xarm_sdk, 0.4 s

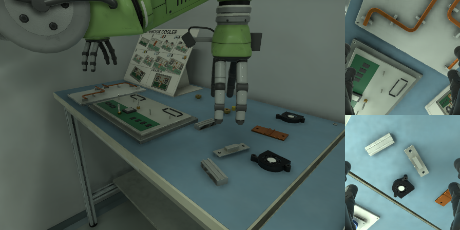R 502 -236 131, 0 0 -100, 66 75 0, 126, tips 18 -74 147, 18 74 147, -18 74 147, -18 -74 147. L 440 370 131, 0 0 -100, 80 60 0, 126, tips 18 74 147, 18 -74 147, -18 -74 147, -18 74 147. Base. Camera 172 -528 283, 52 76 -39, 82 -57 -1
right.set_servo_cartesian([502.3, -236.4, 130.8, 179.8, -0.2, 138.6])
right.set_gripper_position(850)
right.move_thumb(18.4, -73.9, 146.7)
right.move_index(18.4, 73.7, 146.7)
right.move_middle(-18.4, 73.7, 146.7)
right.move_ring(-18.4, -73.7, 146.7)
left.set_servo_cartesian([440.2, 369.8, 131.4, -179.9, -0.2, 126.7])
left.set_gripper_position(850)
left.move_thumb(18.4, 74.0, 146.6)
left.move_index(18.4, -74.1, 146.5)
left.move_middle(-18.4, -74.1, 146.5)
left.move_ring(-18.4, 74.1, 146.5)
base.move(0.0, 0.0, 0.0)

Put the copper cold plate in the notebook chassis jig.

right.set_servo_cartesian([502.2, -236.2, 130.9, 179.9, -0.1, 138.6])
right.move_thumb(18.4, -73.8, 146.7)
left.set_servo_cartesian([440.1, 370.1, 131.1, -179.9, -0.1, 126.7])
base.move(70.5, -32.1, 4.8)
